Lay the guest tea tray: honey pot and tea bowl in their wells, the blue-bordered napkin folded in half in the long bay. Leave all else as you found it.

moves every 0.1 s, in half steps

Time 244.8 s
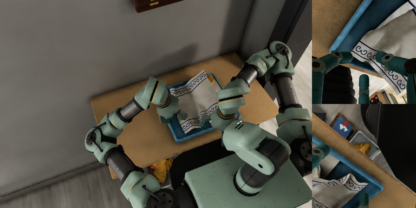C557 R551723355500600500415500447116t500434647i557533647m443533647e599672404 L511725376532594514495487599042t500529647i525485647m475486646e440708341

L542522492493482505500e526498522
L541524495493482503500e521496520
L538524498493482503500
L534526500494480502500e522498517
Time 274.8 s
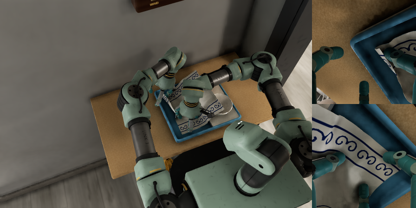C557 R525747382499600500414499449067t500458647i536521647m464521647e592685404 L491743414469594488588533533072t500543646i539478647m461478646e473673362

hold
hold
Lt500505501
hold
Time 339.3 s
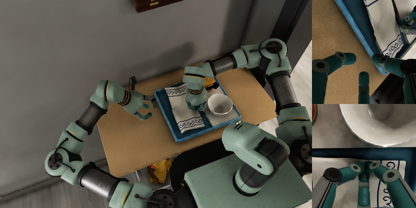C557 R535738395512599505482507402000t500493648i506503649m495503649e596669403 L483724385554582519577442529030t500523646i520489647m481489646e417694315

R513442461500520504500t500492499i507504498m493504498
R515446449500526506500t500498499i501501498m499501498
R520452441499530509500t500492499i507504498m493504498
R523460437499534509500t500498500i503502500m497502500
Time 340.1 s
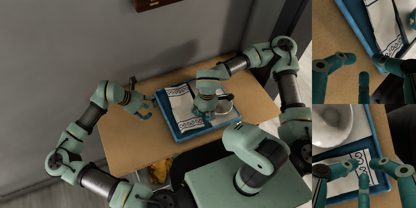C557 R540727378506600502452505412020t500481646i516509646m484509646e602665403 L483724385554582519577443529030t500523646i520489647m481489646e417694315

R519484443498536505500t500489500i509505500m491506500
R521486444498538505500t500497500i503502500m497502500
R524490446498540505500t500489500i510506500m490506500
R526492445500542504500t500497500i504502500m496502500
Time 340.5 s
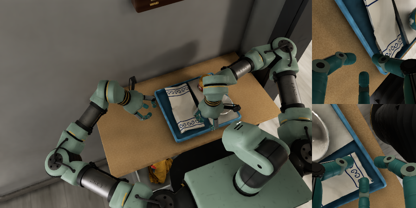C557 R543724369503600501435503424037t500473647i523513647m477513647e602667403 L483724385554582519577442529030t500523646i520489647m481489646e417694315

R527494442500544504500t500490500i510505500m490505500
R526496440500544504500t500497500i503502500m497502500
R523496448499540503500t500489500i509506500m491505500
R518496459499532503500t500484500i514508500m486508500
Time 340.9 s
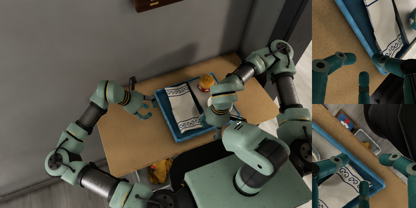C557 R547724359501600500417501445058t500462647i532519647m468518647e600671403 L483724385554582519577443529030t500523646i520489647m481489646e417694315

R511496474498520501500t500477500i521512500m479512500
Rt500474500i524513500m476514500
R504498494i518510500
hold
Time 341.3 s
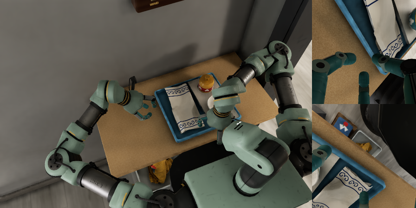C557 R548724357501600500413500450110t500436647i554531647m446531647e599672404 L483724385554582519577443529030t500523646i520489647m481489646e417694315

hold
hold
hold
hold
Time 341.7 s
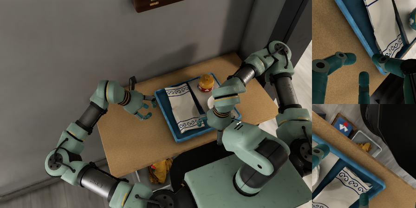C557 R548724357501600499413500450118t500433647i558533647m442533647e599672404 L483724385554582519577443529030t500523646i520489647m481489646e417694315

L505498507496494501500t500502500i501499500m498499500
L507502517492486501500t500504500i504498500m495497500
L512506530486476501500t500505500i504497500
L515508539481468501500
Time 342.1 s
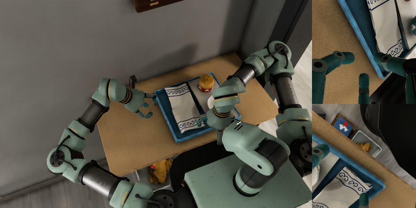C557 R548724357501600499413500450118t500433647i558533647m442533647e599672404 L483725388552583520574444538038t500527646i523487647m477487646e418694317

L517510545478464500500t500506500i505497500m495497500
L518510547478462500500t500504500
L516510547478462500500t500507500i507496500m493496500
L516510547477462501500t500503500i504498500m496498500
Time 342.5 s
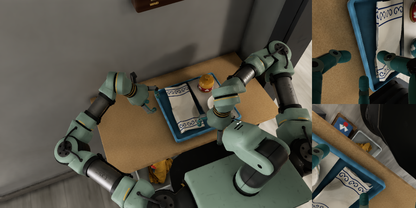C557 R548724357501600499413500450118t500433647i558533647m442533647e599672404 L486727396548585519564451559050t500533646i529484647m471483646e422693324

L519508548477462501500t500507500i507496500m493496500
L519508548477462502500t500504500i503498500m497498500e543502556
L520508550479462502500t500508500i507496500m493496500
L519510548479462502500t500504500i503498500m497498500
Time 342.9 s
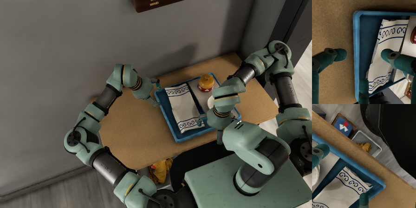C557 R548724357501600500413500450118t500433647i558533647m442533647e599672404 L488729404544588518549460577063t500540646i534480647m466480646e429693333

L519510548478462500500t500508500i507496500m493496500
L518510547477462501500t500503500i503498500m497498500
L516508541481468501500t500507500i506496500m494497500
L514506531486474501500
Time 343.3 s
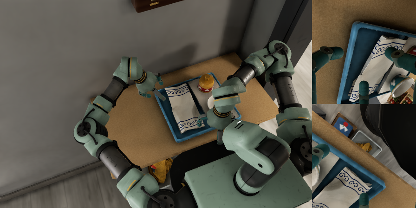C557 R548724357501600499413500450118t500433647i558533647m442533647e599672404 L491731411540590515532471590076t500546646i539477647m461477646e436692341

L509504518492484501500m496498500
L505500507
hold
hold
hold
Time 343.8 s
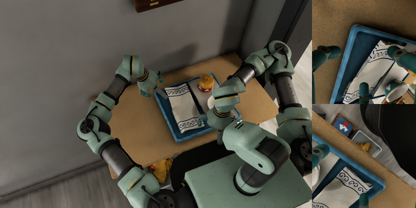C557 R548724357501600499413500450118t500433647i558533647m442533647e599672404 L492732413539591515528473592081t500549646i542476647m458476646e438692343

hold
L501496497
L500496496
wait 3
L502496499502504499500t500499500i500501500m501500500
L507496502504508499500t500496500i495503499m505503500
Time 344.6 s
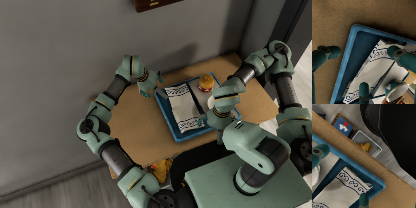C557 R548724357501600499413500450118t500433647i558533647m442533647e599672404 L492731413539591515528473592081t500549646i542476647m458476646e438692343

L510496505505516496500i497502500m503502500
L515496505507520495500t500491500i496502500m507504500
L517496504507524495500t500495500i496502500m504502500
L519494503509524495500t500492500i492504500m507504500
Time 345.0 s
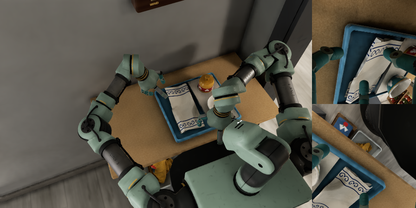C557 R548724357501600499413500450118t500433647i558533647m442533647e599672404 L494731414543589513536469588069t500541647i538478647m464479646e439692344

L519494503509524496500i491505500m504502500
L519494505509524496500t500492500m507504500
L519496505509524495500t500499500i499501500m502501500
L519496505509524495500t500495499i495503499m507504499
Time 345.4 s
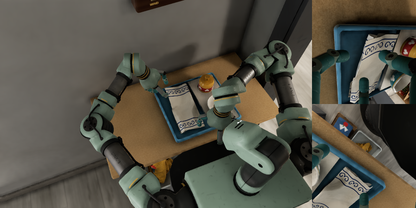C557 R548724357501600499413500450118t500433647i558533647m442533647e599672404 L496731415547588512547464581053t500534646i530483647m469482647e441692345

L516496502507522495500t500497500i497502500m502501500
L511496502506516498500t500496500i496502500m504502500
L507496502504510499500t500496500i497502500m503502500
Lt500496500i496502500m504502500
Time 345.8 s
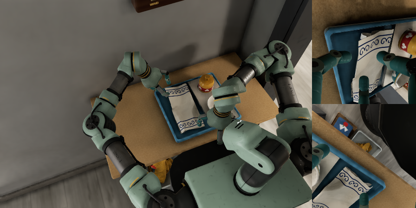C557 R548724357501600499413500450118t500433647i558533647m442533647e599672404 L499730416550586509555461574046t500531646i526485646m473484646e442692346

Lt500496500i497502500m504502500
L501496497i496502499m504502499
Lt500493498i490506497m510506497
Lt500498499i497502499m502502499
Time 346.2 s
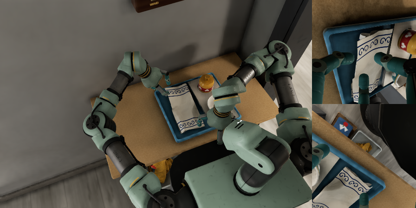C557 R548724357501600499413500450118t500433647i558533647m442533647e599672404 L499730416550586509555460573035t500526646i521488645m478487645e443692347

L503500497t500501501i502499501m498499501
L506504498m496498502
L508508499t500502501
L509510501
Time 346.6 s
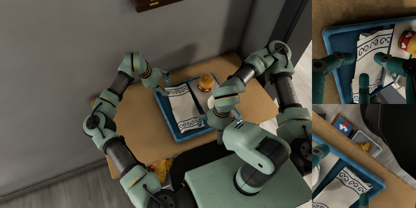C557 R548724357501600499413500450118t500433647i558533647m442533647e599672404 L499731416550586509555460573037t500527647i522487646m477487646e443692347

L509510501
L509510501
L508510499
L508512499
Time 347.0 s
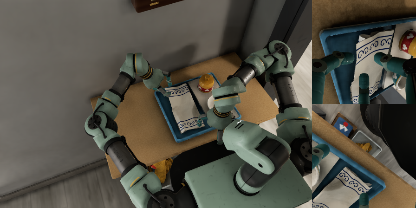C557 R548724357501600499413500450118t500433647i558533647m442533647e599672404 L501733416550586509555460573037t500527646i523487646m477487647e444694347

L508512499
L508512499
L506512498
L504512499
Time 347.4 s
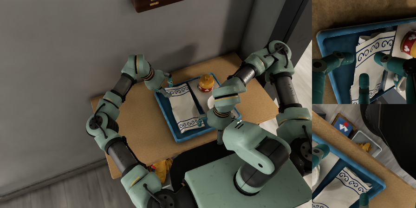C557 R548724357501600499413500450118t500433647i558533647m442533647e599672404 L502735417550586509555460573037t500527646i523487646m477487647e444695347

L504512499
L504512499
L504512499
L504510499
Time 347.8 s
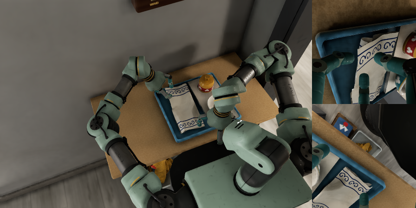C557 R548724357501600499413500450118t500433647i558533647m442533647e599672404 L502737417550586509555460573037t500527646i523487646m477487647e445697347

L502506499
hold
hold
hold
L505496496495502504500t500503500i503499500m497498500
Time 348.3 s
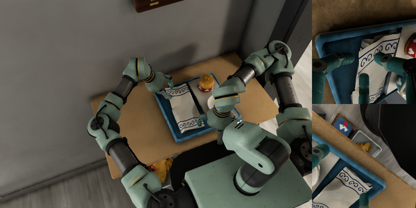C557 R548724357501600499413500450118t500433647i558533647m442533647e599672404 L502739417550586509555460573037t500527646i523487646m477487647e445697347

L509496496491502510500t500504500i504498500m496497500
L514496497488504513500t500507500i506497500m494496500
L514496499489502515500t500504500i503498500m497498500
L514496499487502516500t500507500i506496500m494497500
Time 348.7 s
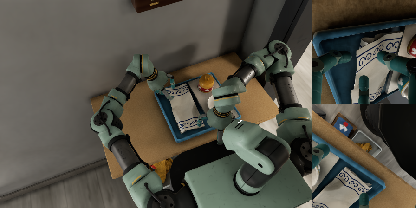C557 R548724357501600499413500450118t500433647i558533647m442533647e599672404 L504739417545589504558467574048t500533647i528484646m472484647e448694351

L514494499487502516500t500504500i504498500m496498500
L514496499487504516500t500508500i507496500m493496500
L514496499488504513500
L512496497491502510500
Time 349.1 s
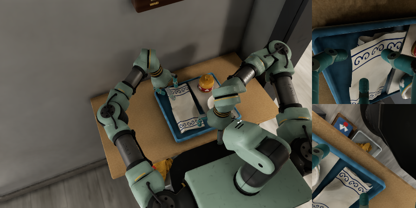C557 R548724357501600499413500450118t500433647i558533647m442533647e599672404 L506739417537593496562478575063t500540647i534481647m466481647e455689355

L506496498m498499500
Li501499500
hold
hold
hold
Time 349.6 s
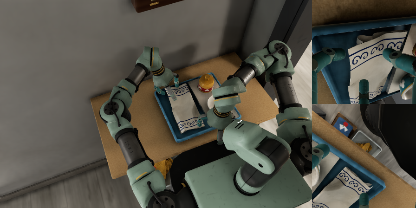C557 R548724357501600499413500450118t500433647i558533647m442533647e599672404 L506739417535594494562481576066t500541647i535479646m465480647e457688356

L503498497
L506498498
L508500499
L511500500
L513498501
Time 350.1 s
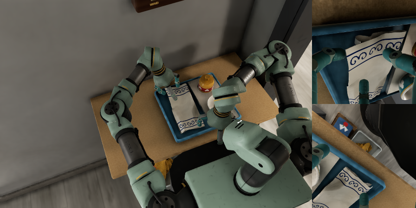C557 R548724357501600499413500450118t500433647i558533647m442533647e599672404 L507739417535594494562481576066t500541647i535479646m465480647e457688356

L514498503
L514496503
L513494501
L513490501
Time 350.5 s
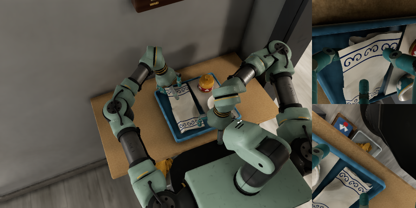C557 R548724357501600499413500450118t500433647i558533647m442533647e599672404 L509739418535594494562481576066t500541647i535479646m465480647e459688357

L511488500
L509486501
L509486501
L511488502
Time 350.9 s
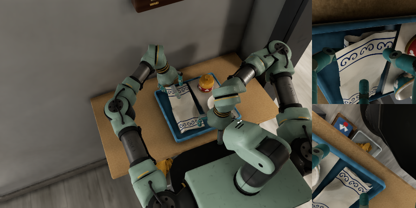C557 R548724357501600499413500450118t500433647i558533647m442533647e599672404 L511737418535594494562481576066t500541647i535479646m465480647e460687358

L513492501
L514496503
L514498503
L514498503
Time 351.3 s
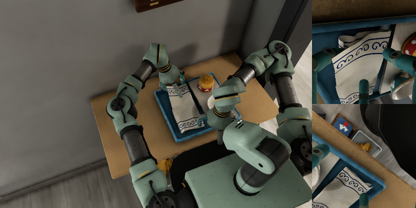C557 R548724357501600499413500450118t500433647i558533647m442533647e599672404 L513737419535594494562481576066t500541647i535479646m465480647e463686359

L514498503
L511498502
L509498501
hold
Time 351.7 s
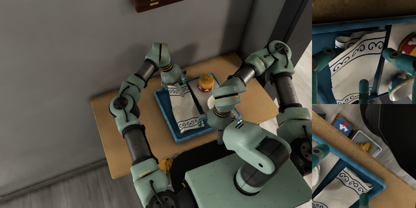C557 R548724357501600499413500450118t500433647i558533647m442533647e599672404 L515737420535594494562482576066t500541647i535479646m465480647e465686360

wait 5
L500496496
hold
hold
hold
Lt500499500
L501500497499502503500
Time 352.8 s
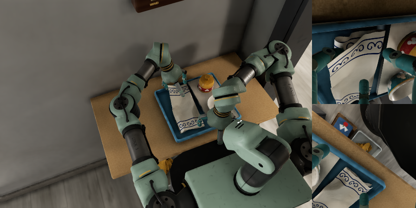C557 R548724357501600499413500450118t500433647i558533647m442533647e599672404 L516737420535594494562481576066t500541647i535479646m465480647e465686360

L504502500498502507500i499501500m501501500
L508504503497502510500t500497499i496503499m504503499
L510506505496500512500t500499500i499500500m501500500
L510508503495500515500t500497499i496502499m504502499
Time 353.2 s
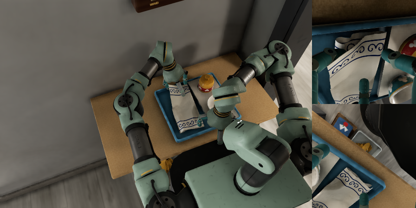C557 R548724357501600499413500450118t500433647i558533647m442533647e599672404 L517738421531595493564485576061t500539646i533481646m467481646e468685361

L510510503495500515500t500500501i500500501m499499501
L507510502496500517500
L506512500494500517500t500500501m499500501
L504512500494500517500
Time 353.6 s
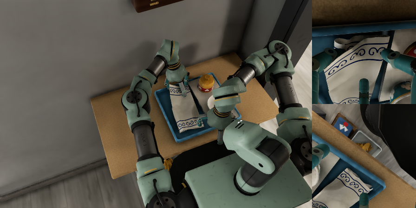C557 R548724357501600499413500450118t500433647i558533647m442533647e599672404 L518740421521597489565495576062t500539647i533481647m466481647e475683363

L504512500493500516500i499501500
L502512499495500515500t500499500m501500500
L501512497495500515500
L500512496497500514500
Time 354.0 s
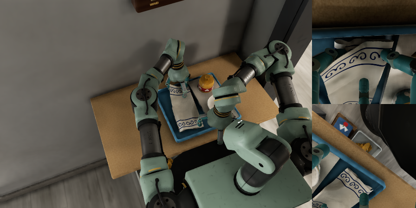C557 R548724357501600499413500450118t500433647i558533647m442533647e599672404 L518742422514598486565502576060t500538647i533481647m467481647e482682365

L500510496496500512500
L499510496497500510500
L499506496497500508500
hold
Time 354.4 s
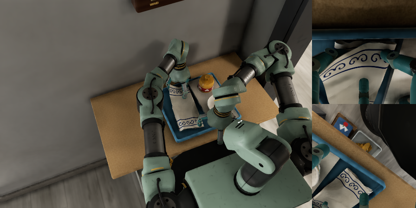C557 R548724357501600499413500450118t500433647i558533647m442533647e599672404 L518744422507598484565508576060t500538647i533481647m467481647e487682366

hold
hold
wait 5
Lt500497499i497502499m503502499
L500498496502500499500t500493498i491505497m509505497
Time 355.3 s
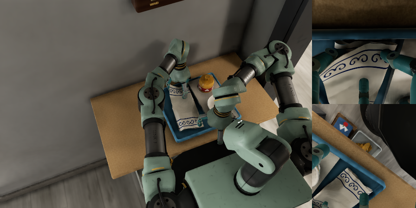C557 R548724357501600499413500450118t500433647i558533647m442533647e599672404 L518744422506598484565508576059t500537647i532482647m467481647e488682366

L501500497t500489497i486508496m514508496
L503500497501498497500t500490498
L500500496t500495499i494503499m506503499
L500500496t500498501i499500501m501501501
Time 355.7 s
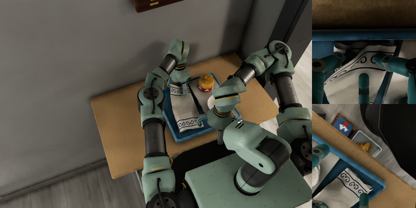C557 R548724357501600499413500450118t500433647i558533647m442533647e599672404 L518745422507598484564508576032t500526644i520489643m480488643e488682366

L498502494t500500501i502499502m498499502
L500502496i502499502
L500502496t500500501
L499504496i501499501m499499501
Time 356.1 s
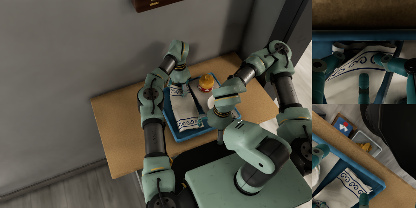C557 R548724357501600499413500450118t500433647i558533647m442533647e599672404 L518746422508598484564507576035t500526645i522488645m478487645e487683366

L499504496t500501501
L498504494t500500501
L498504494
Lm499500500
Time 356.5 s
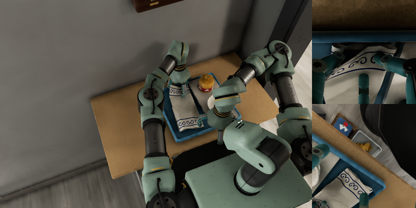C557 R548724357501600499413500450118t500433647i558533647m442533647e599672404 L518746422508598484564507576036t500526646i522487646m478487646e487683366

L499498496
hold
hold
hold
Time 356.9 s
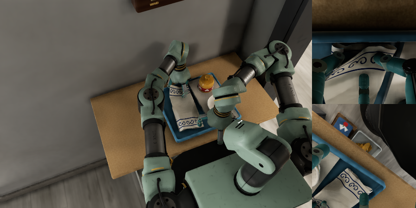C557 R548724357501600499413500450118t500433647i558533647m442533647e599672404 L518746422508598484564507576036t500526646i522487646m477487646e488683366

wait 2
Lt500498499i497502499m503502499
L499500496498502501500t500496498i495503498m506503498
L499502496496502501500
L499502496494502500500t500498500i498501500m503502500
